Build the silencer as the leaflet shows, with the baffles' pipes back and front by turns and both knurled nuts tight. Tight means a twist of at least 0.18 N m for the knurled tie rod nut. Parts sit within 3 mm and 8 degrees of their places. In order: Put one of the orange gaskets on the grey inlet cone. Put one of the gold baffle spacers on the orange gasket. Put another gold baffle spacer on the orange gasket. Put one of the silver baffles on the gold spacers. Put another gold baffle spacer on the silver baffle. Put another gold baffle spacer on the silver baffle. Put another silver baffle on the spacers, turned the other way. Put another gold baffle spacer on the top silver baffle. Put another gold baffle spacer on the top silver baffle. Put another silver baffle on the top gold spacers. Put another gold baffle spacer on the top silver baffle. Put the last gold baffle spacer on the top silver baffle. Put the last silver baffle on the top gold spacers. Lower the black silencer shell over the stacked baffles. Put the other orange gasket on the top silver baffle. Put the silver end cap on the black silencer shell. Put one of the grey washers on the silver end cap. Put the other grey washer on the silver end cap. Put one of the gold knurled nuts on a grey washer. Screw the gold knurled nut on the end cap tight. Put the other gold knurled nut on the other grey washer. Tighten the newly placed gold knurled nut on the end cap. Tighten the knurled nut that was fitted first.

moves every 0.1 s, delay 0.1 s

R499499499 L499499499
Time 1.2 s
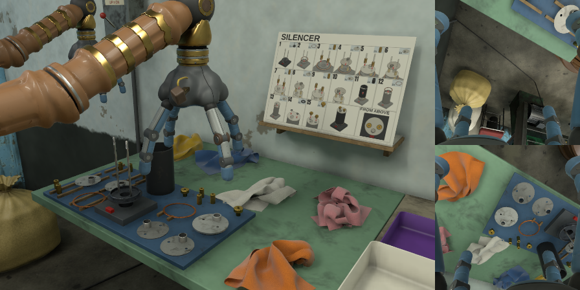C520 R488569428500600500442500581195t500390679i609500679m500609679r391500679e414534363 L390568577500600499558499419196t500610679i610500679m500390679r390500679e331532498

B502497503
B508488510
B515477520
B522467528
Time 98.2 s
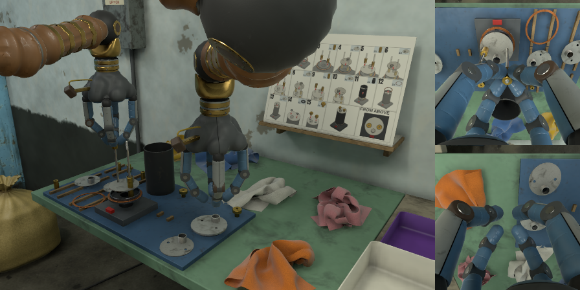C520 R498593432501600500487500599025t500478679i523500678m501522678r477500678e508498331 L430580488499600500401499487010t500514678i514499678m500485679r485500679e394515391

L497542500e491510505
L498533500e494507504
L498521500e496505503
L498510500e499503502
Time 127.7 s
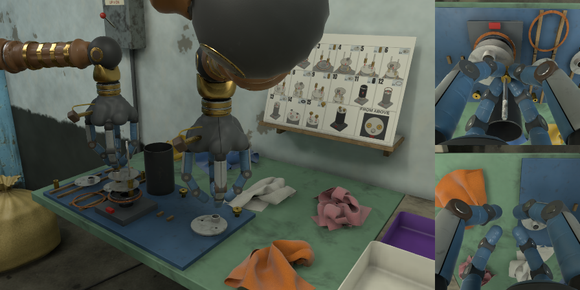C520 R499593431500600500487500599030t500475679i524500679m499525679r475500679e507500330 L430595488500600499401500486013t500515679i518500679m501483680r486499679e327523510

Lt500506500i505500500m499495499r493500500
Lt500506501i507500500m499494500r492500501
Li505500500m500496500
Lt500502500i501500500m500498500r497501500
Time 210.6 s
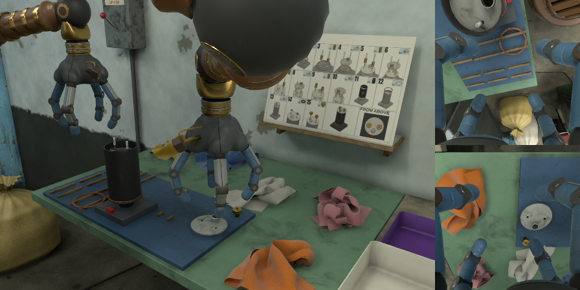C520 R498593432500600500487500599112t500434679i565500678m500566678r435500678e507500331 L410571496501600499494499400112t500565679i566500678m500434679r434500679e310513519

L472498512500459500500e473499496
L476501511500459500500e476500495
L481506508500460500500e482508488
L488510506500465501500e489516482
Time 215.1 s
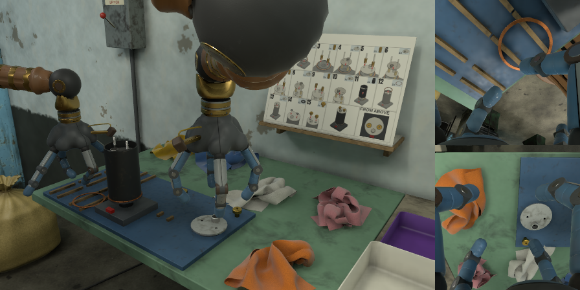C520 R498593432500600500487500599112t500434679i565500678m500566678r435500678e507500331 L397617503501600499579499439039t500534665i646500658m500476663r354500658e294527501

Lt500496500
Lt500496500
Lt500496500
Lt500494500m500501500
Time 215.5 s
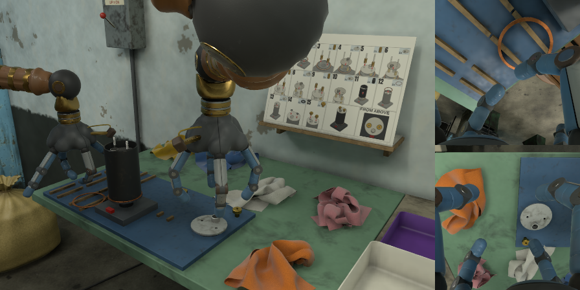C520 R498593432500600500487500599112t500434679i565500678m500566678r435500678e507500331 L397618503501600499579499439026t500526663i646500658m500480663r354500658e294527501

Lt500497500
Lt500498498i499500501m500505498r501500501
Lt500498500i500500499m500501500r500500499
Lt500498500m500499500
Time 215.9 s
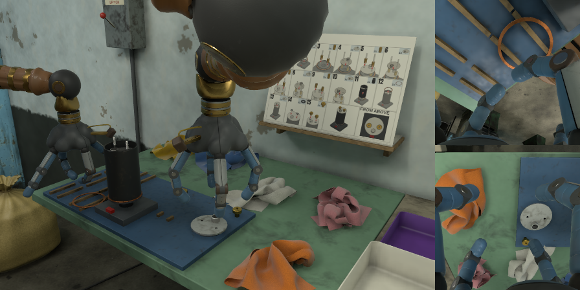C520 R498593432500600500487500599112t500434679i565500678m500566678r435500678e507500331 L397618503501600499579499439020t500521663i646500658m500482663r354500658e294527501

Lr499500499
Li503500497
L499501500i503500497
L499512500i503500497
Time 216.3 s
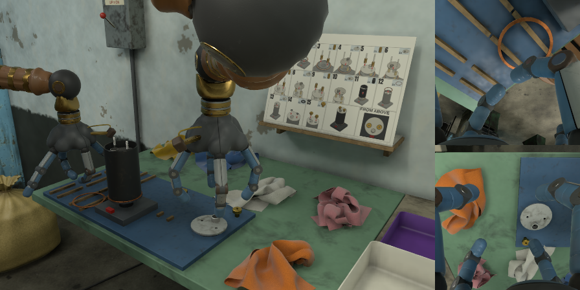C520 R498593432500600500487500599112t500434679i565500678m500566678r435500678e507500331 L397618503501600499579499439018t500519663i641500662m500481663r354500657e294527501

L499526499
L499529499i503500497
L499524499i503500497e507505496
L499514500i503500497e505502499
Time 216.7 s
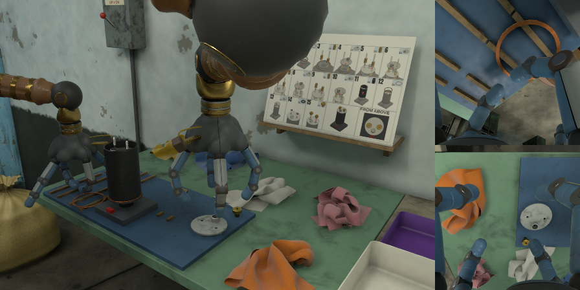C520 R498593432500600500487500599112t500434679i565500678m500566678r435500678e507500331 L397627503500600499579499439019t500519663i640500663m500481663r354500657e296529498

Li503500497e502501500
Li504500496
hold
Li506500495
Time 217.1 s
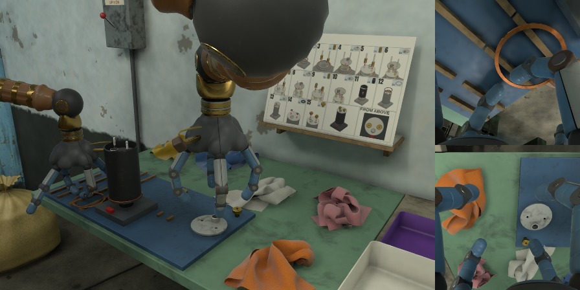C520 R498593432500600500487500599112t500434679i565500678m500566678r435500678e507500331 L397630503501600499579499439018t500519662i637500665m500481663r354500657e297530498

hold
Lt500500501
L499501500i505500496
Li505500496
Li505500496
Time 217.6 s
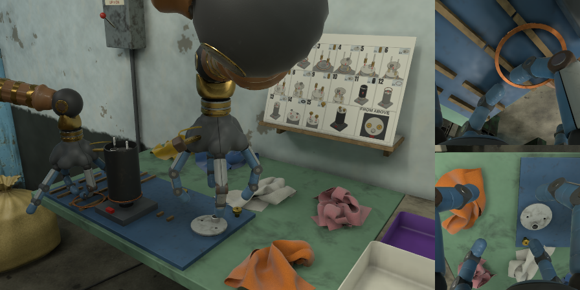C520 R498593432500600500487500599112t500434679i565500678m500566678r435500678e507500331 L397630503501600499579499439018t500518662i640500663m500481663r354500657e297530498

Lt500501501i504500496
Li503500497
Lt500496501m500504500
Lm500505500
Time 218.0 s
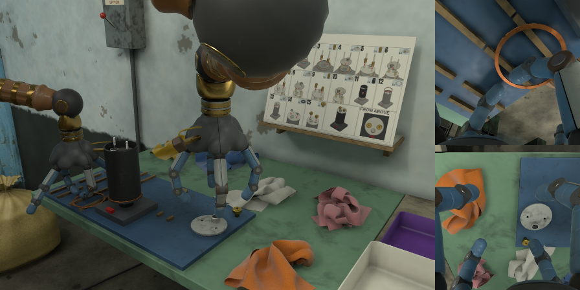C520 R498593432500600500487500599112t500434679i565500678m500566678r435500678e507500331 L397630503501600499579499438018t500518662i644500659m500481663r354500657e297530498

Lt500496500
Lt500496500m500505500
Lt500496501m500505500
Lt500496501m500505500
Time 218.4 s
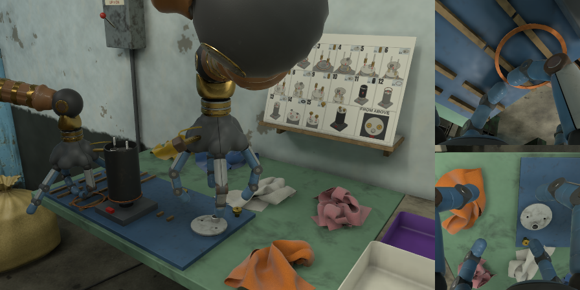C520 R498593432500600500487500599112t500434679i565500678m500566678r435500678e507500331 L397630503501600499579499439008t500513662i646500658m500485663r354500657e297530498

Lt500496501m500505500
Lt500499501m500502500
Lt500500499i498500502m500503497r502500502
Lt500499497i492500506m500505495r507500506
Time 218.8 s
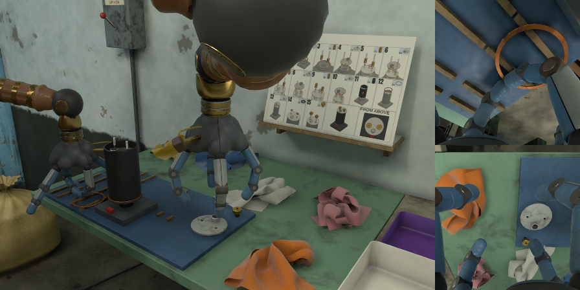C520 R498593432500600500487500599112t500434679i565500678m500566678r435500678e507500331 L397631503501600499579499439000t500508663i646500658m500490664r354500657e297530498

Lt500498498r507500506
Li492500506m500504498r508500506
Lt500497499i492500506r508500506
L499496499i493500505r508500506
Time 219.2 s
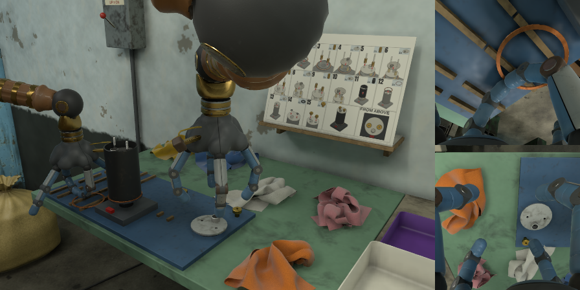C520 R498593432500600500487500599112t500434679i565500678m500566678r435500678e507500331 L397631503501600499579499439000t500508662i638500663m500492662r360500663e297530498

L499486499i493500505r508500505
L499477500r504500503
L499473500i499500501r502500501
L499473500r499500499e498493508
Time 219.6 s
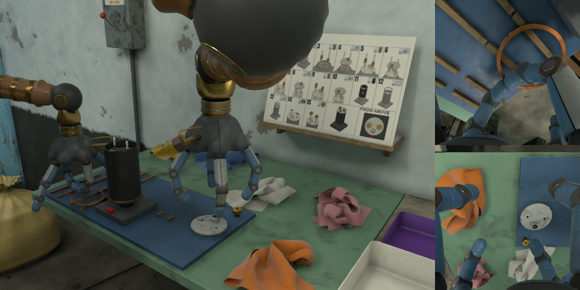C520 R498593432500600500487500599112t500434679i565500678m500566678r435500678e507500331 L397625503501600499579499439000t500508663i630500670m500492662r370500670e295529499

L500474500e499493509
L500473500500502500500e500492509
L499470500500507500500e500489513
L499464499500514500500t500497497i501500499m500503498e501483520
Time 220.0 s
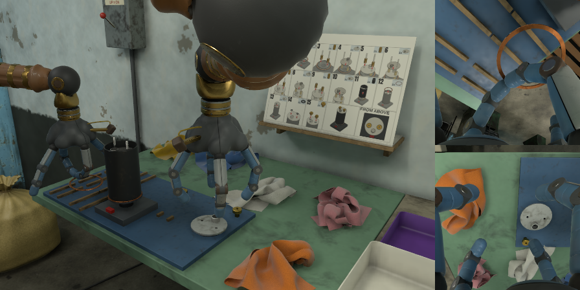C520 R498593432500600500487500599112t500434679i565500678m500566678r435500678e507500331 L397614503501600500578499438000t500508663i630500669m500492662r369500669e293526502

L499456498500521501500e503477527
L501450498500527501500e506471531
L505449496499530500500e511469533
L508450493499531500500e517468533
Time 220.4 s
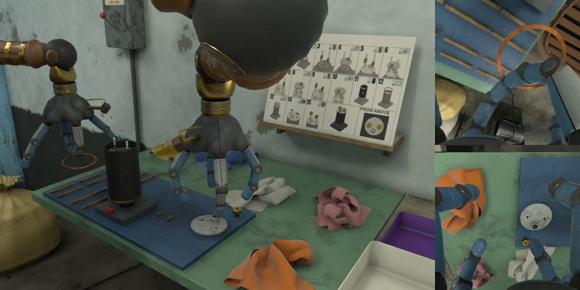C520 R498593432500600500487500599112t500434679i565500678m500566678r435500678e507500331 L398595502501600500556500417000t500508662i631500669m500492662r369500669e293516513

L512452488499531501500e524469531
L517455483500532501500e532471527
L523460478500532500500e539474524
L527466474499531500500e545477520
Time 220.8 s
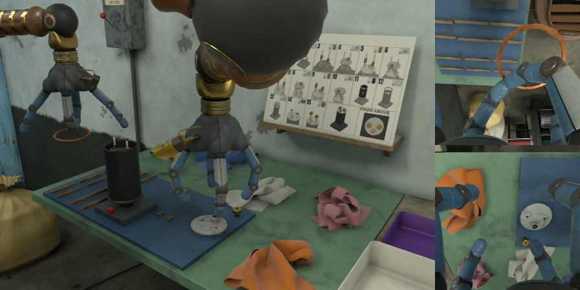C520 R498593432500600500487500599112t500434679i565500678m500566678r435500678e507500331 L403574497500600500512500401000t500508662i631500669m500492662r369500669e302502526

L531471472499529500500e551480515
L533475471500528500500e555481511
L534477469500527500500
L531480470499525500500
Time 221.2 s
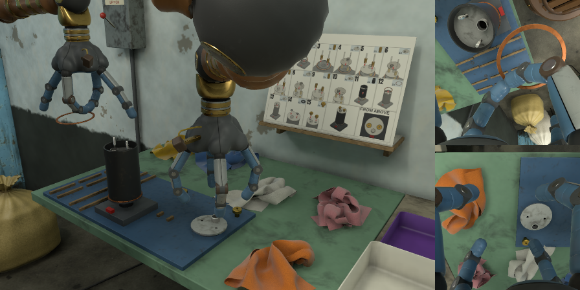C520 R498593432500600500487500599112t500434679i565500678m500566678r435500678e507500331 L417561486500600500467500406000t500508662i631500669m500492662r369500669e324493533

L524487476499520500500t500496497m500502499r499500500
L516493485500513499500
L506497493500506499500
hold
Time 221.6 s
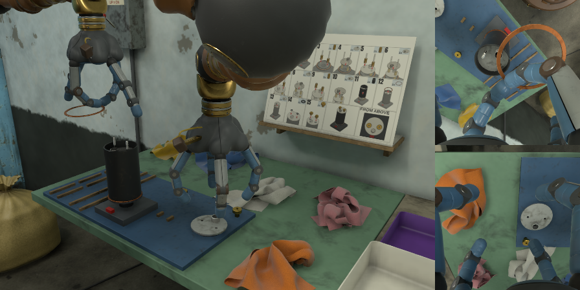C520 R499593432500600500487500599112t500434679i565500678m500566678r435500678e507500331 L428555475499600500440500420000t500508662i631500668m500492662r368500668e342489533

hold
hold
L506508508e502499500
L514518516e503500499
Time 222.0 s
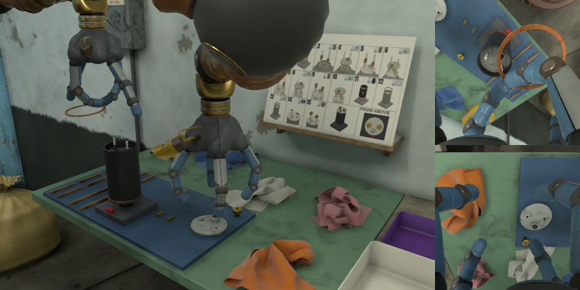C520 R498593432500600500487500599112t500434679i565500678m500566678r435500678e507500331 L429555475500600500439500421000t500508663i631500668m500492662r368500669e342489533

L519526524e504504497
L520531527e504506496
L520531527e506506496
L517527523500500499500
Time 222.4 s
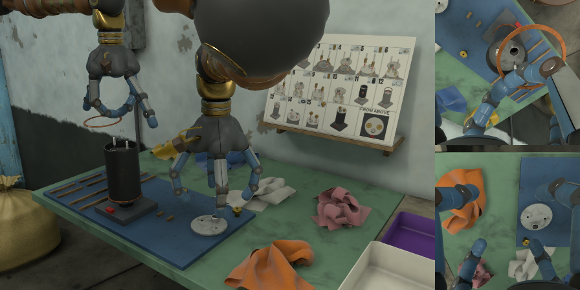C520 R498593432500600500487500599112t500434679i565500678m500566678r435500678e507500331 L437566484499600500439499421000t500508663i631500668m500492662r368500669e344490532

L510522514
L504518506
L501515502
L500513501
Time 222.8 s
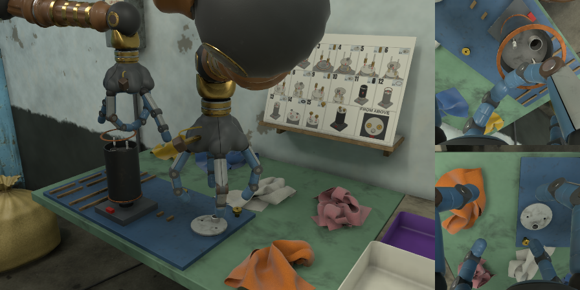C520 R498593432500600500487500599112t500434679i565500678m500566678r435500678e507500331 L442576491499600499439499421000t500508663i631500668m500492662r368500669e346493530

L500511501
L500510501
L499509501
L498508501e502500499
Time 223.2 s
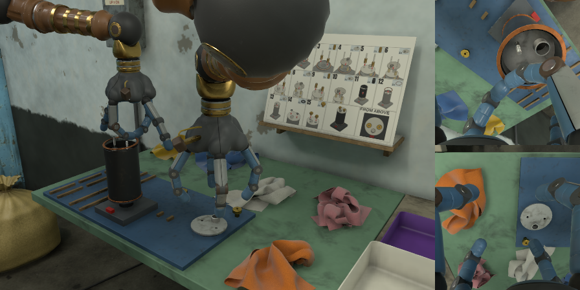C520 R498593432500600500487500599112t500434679i565500678m500566678r435500678e507500331 L443582492500600499439499421000t500508663i631500668m500492662r368500669e346496529

L498504500
hold
hold
Lt500498498m500501500
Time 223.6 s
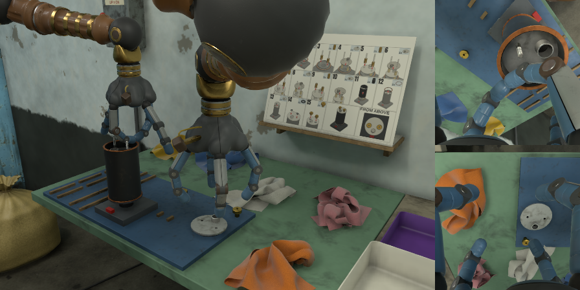C520 R498593432500600500487500599112t500434679i565500678m500566678r435500678e507500331 L443584492500600500439499421000t500508662i631500668m500492662r368500669e346495528

Lt500501500m500501500
Lm500499500
Lt500502500m500498500
Lt500503500m500496500
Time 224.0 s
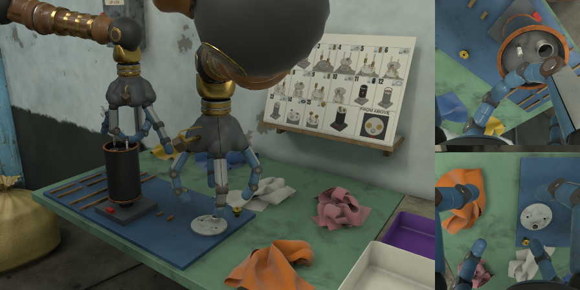C520 R498593432500600500487500599112t500434679i565500678m500566678r435500678e507500331 L443584492500600500439499421000t500509662i631500668m500491662r368500669e346496528

Lt500504500i501500499m500496500r499500499
Lt500506500i507500495m500495500r493500495
Li511500492r490500492
Li510500493r489500492
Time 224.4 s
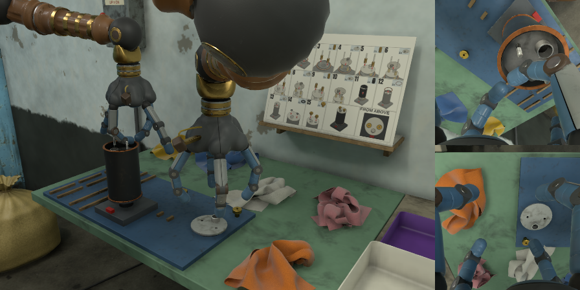C520 R498593432500600500487500599112t500434679i565500678m500566678r435500678e507500331 L443584492500600499439499421008t500514662i635500666m500487662r364500666e346496528

Li508500494r492500494
Lr495500496
Li503500498
L498498500t500500501r499500499
L498494500
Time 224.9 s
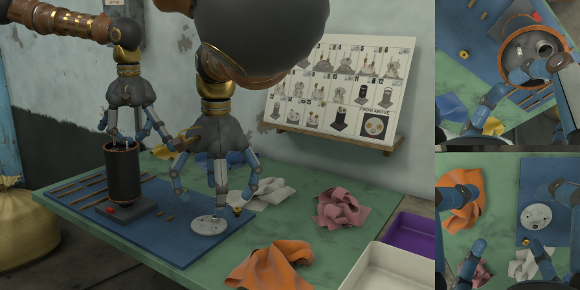C520 R498593432500600500487500599112t500434679i565500678m500566678r435500678e507500331 L443584492500600499439499421011t500516662i646500658m500485662r355500658e346496528

L499490500i501500499m500499500
L498488500
L498484500r498500498
L499479499
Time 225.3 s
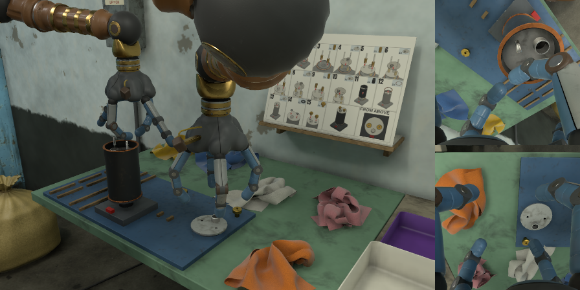C520 R498593432500600500487500599112t500434679i565500678m500566678r435500678e507500331 L443580492500600500439500421012t500516663i644500659m500484662r356500659e346494529

L500482499
hold
hold
hold
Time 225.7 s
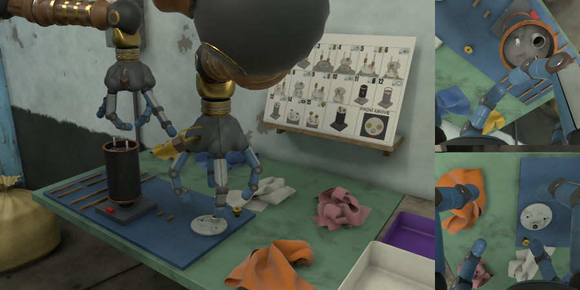C520 R498593432500600500487500599112t500434679i565500678m500566678r435500678e507500331 L443574492500600500439500421012t500516663i644500659m500484662r356500659e346492530

Rt500505500i495500500m500495500r505500500 L493488503500504500500e498490506
Rt500511500i489500500m500489500r511500500 L486479507500508500500
Rt500512500i488500500m500488500r512500500 L473489514500511500500
Rt500512500i489500500m500488500r512500500 L460505520500512500500e462494510
